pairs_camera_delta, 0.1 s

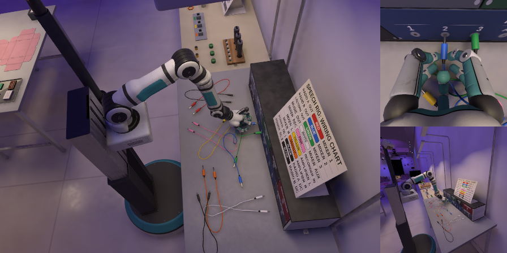R 334 -13 1553, 76 31 57, -48 86 18, 29, tips 0 -25 147, 24 -8 147, 13 18 147, 12 -17 93, -22 -7 147. Base. Camera 2225, -13 -53 -84

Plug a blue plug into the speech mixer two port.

position x=+0 y=+0 z=+0 grip=-4 index index_x=+0 index_y=+0 index_z=+1 middle middle_x=-4 middle_y=-6 middle_z=-2 ring ring_x=+0 ring_y=+0 ring_z=+0 little little_x=+8 little_y=+3 little_z=-1 | base forward=+0 left=+0 turn_left=+0.0
